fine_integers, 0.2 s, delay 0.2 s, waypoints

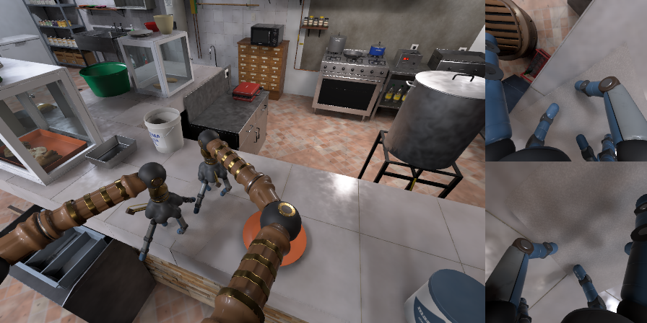R 761 -526 19, 0 0 -100, 77 64 0, 51, tips 0 -36 179, 146 0 157, 0 35 179, -146 0 158. L 643 -308 25, 0 0 -100, 77 64 0, 52, tips 0 37 179, 145 0 158, 0 -35 178, -142 0 161. Camera 88 -375 771, 70 -30 -65, -40 -92 -1
76125,-52566,1890,-13306,-28423,-18,5107,0,-3587,17866,14581,1,15738,-6,3480,17882,-14584,2,15778,64293,-30770,2456,-13360,-28426,-65,5241,0,3695,17937,14504,0,15830,16,-3506,17837,-14162,0,16142

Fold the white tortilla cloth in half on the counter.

76104,-52607,1706,-13292,-28389,58,5212,0,-3570,17861,14587,2,15731,9,3777,17970,-14618,2,15758,64295,-30772,1456,-13363,-28428,-72,5263,0,3538,17874,14594,0,15742,16,-3564,17855,-14576,0,15708
